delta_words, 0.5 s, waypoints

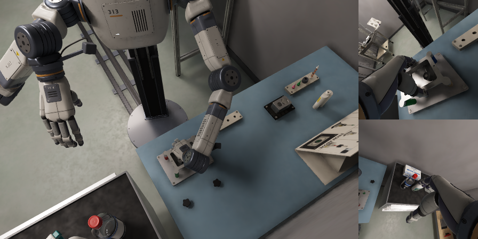R -288 606 322, 0 100 0, 15 0 -99, 96, tips 15 -12 123, 21 106 124, 4 106 125, -13 107 122, -28 104 102. L -5 1079 405, 3 100 1, 51 -1 -86, 88, tips 15 -1 126, 21 -105 124, 4 -103 124, -12 -105 122, -28 -95 107. Base. Camera 1156, -3 88 47, 100 4 0

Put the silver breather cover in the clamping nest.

R right 0 L down 2 tipaway 0 open 8t500515496i500488493m500489498r500492496l500487493 B500500500
